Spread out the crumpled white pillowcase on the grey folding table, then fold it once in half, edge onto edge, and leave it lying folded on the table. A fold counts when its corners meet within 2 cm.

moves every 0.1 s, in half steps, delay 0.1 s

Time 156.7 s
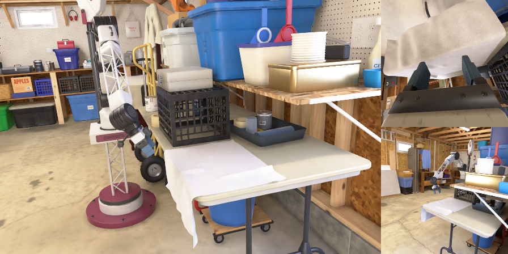C515 R446618573553584512495489599069e383474681

R451554566516516499500
R455560562518516498503
R459566557519516494500
R466574553520516490503
R473582546521516485500
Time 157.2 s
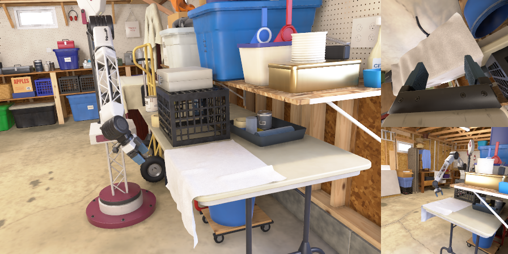C515 R434634590558580517510472596081e378477679

R477584541520516483500
R482584535518514484500
R483582533517514486504
R485570526515512489500
R489548518512508490500
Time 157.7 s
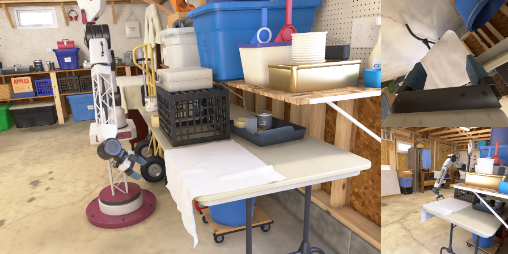C515 R429656600571567521518454587085e375491669

R497524509
hold
R500500500
hold
R502502499
R508510504504502492500
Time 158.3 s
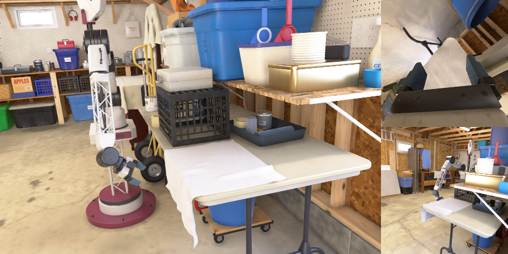C515 R428661602574564521518451585085e375493667

R516518510508502485503
R521526512509502481500
R523530514510502478505
R524534518512502477500
R524532516511502476506
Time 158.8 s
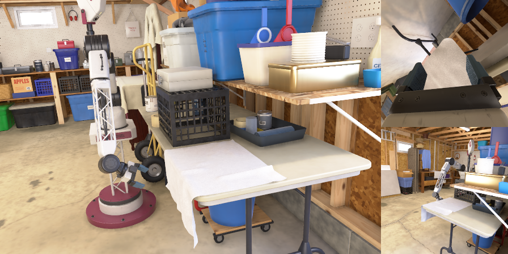C515 R433667605583550524511442581090e376504661

R524532516511502476500
R524530516511502476500
R524532516511502476500
R523530514511502476503
R521526512510502478500
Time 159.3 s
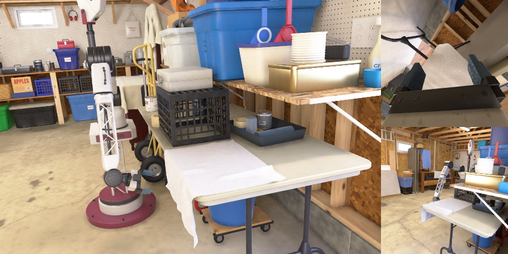C515 R439675608591530527500434575091e379516656

R516522510507502483500
R508512506
R503504503501500497500
R500500500
hold
